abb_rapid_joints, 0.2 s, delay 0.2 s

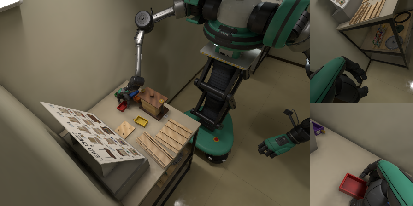R joints 78 46 -119 78 -137 63 -32, 540 -379 830, 29 8 -95, 15 -99 -3, 37, tips 15 11 125, 15 83 125, 7 44 74, -9 40 66, -21 39 59. L joints -33 38 26 107 75 -61 -56, 306 409 845, 0 0 -100, -80 60 0, 13, tips 15 -33 124, 24 -61 125, 7 -61 125, -10 -40 66, -21 -39 60. Torso joints 363. Base. Camera 862 297 1672, -41 -48 -78, -67 74 -9
T_ROB_R: MoveAbsJ [78.3,46.3,-118.7,78.3,-136.7,62.6,-32.2], vmax, fine, tool0;
T_ROB_R: g_MoveTo 37.5;
T_ROB_R: Set_thumb [14.8,10.8,124.6];
T_ROB_R: Set_index [15.0,82.8,125.4];
T_ROB_R: Set_middle [6.6,43.7,73.7];
T_ROB_R: Set_ring [-9.5,40.1,66.1];
T_ROB_R: Set_little [-21.3,38.6,59.4];
T_ROB_L: MoveAbsJ [-32.9,37.8,26.3,106.5,75.0,-61.0,-55.7], vmax, fine, tool0;
T_ROB_L: g_MoveTo 13.2;
T_ROB_L: Set_thumb [14.7,-32.6,124.2];
T_ROB_L: Set_index [23.8,-60.7,125.0];
T_ROB_L: Set_middle [6.5,-60.9,124.9];
T_ROB_L: Set_ring [-9.7,-40.2,66.0];
T_ROB_L: Set_little [-21.3,-39.5,59.7];
Set_torso [363.4];
Set_base [0.0,0.0,0.0];

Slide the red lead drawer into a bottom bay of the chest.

T_ROB_R: MoveAbsJ [77.8,45.0,-119.8,76.7,-136.5,61.5,-31.3], vmax, fine, tool0;
T_ROB_R: g_MoveTo 37.7;
T_ROB_R: Set_thumb [14.8,10.6,124.6];
T_ROB_R: Set_index [15.0,83.0,125.4];
T_ROB_R: Set_middle [6.6,43.7,73.8];
T_ROB_R: Set_ring [-10.4,40.1,66.4];
T_ROB_R: Set_little [-21.2,38.6,59.3];
T_ROB_L: MoveAbsJ [-32.7,37.7,25.9,106.0,74.9,-60.8,-56.1], vmax, fine, tool0;
T_ROB_L: Set_thumb [14.7,-32.6,123.9];
T_ROB_L: Set_index [24.4,-61.4,125.3];
T_ROB_L: Set_ring [-9.7,-40.3,66.0];
T_ROB_L: Set_little [-21.2,-39.4,59.7];
Set_torso [366.5];
Set_base [0.0,0.1,0.0];
